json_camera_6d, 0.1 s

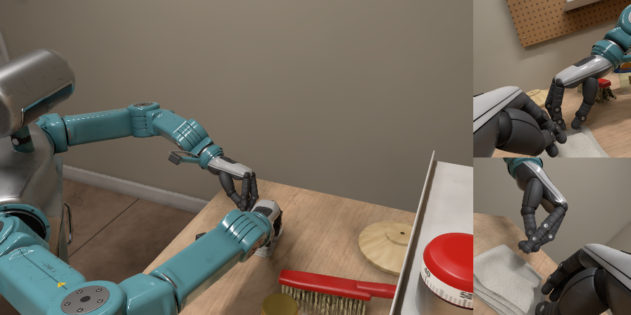R 68 166 963, 21 62 76, 35 -77 53, 11, tips 15 34 124, 21 60 125, 4 60 125. L 15 121 1001, 19 98 -8, -89 21 40, 0, tips 13 -59 118, 22 -49 125, 5 -41 121. Camera 642, -5 -88 -48
{"right": {"position": [0.068, 0.166, 0.963], "rotation": [-0.913, -0.155, 0.378, 0.350, -0.773, 0.529], "gripper": 0.011, "thumb": [0.015, 0.034, 0.124], "index": [0.021, 0.060, 0.125], "middle": [0.004, 0.060, 0.125]}, "left": {"position": [0.015, 0.121, 1.001], "rotation": [-0.409, 0.004, -0.913, -0.892, 0.209, 0.400], "gripper": 0.000, "thumb": [0.013, -0.059, 0.118], "index": [0.022, -0.049, 0.125], "middle": [0.005, -0.041, 0.121]}}

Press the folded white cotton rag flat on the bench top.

{"right": {"position": [0.069, 0.167, 0.963], "rotation": [-0.913, -0.156, 0.378, 0.351, -0.773, 0.529], "gripper": 0.011, "thumb": [0.015, 0.034, 0.124], "index": [0.021, 0.060, 0.125], "middle": [0.004, 0.060, 0.125]}, "left": {"position": [0.031, 0.112, 1.014], "rotation": [-0.412, 0.007, -0.911, -0.896, 0.177, 0.407], "gripper": 0.000, "thumb": [0.015, -0.047, 0.123], "index": [0.021, -0.048, 0.124], "middle": [0.005, -0.049, 0.125]}}
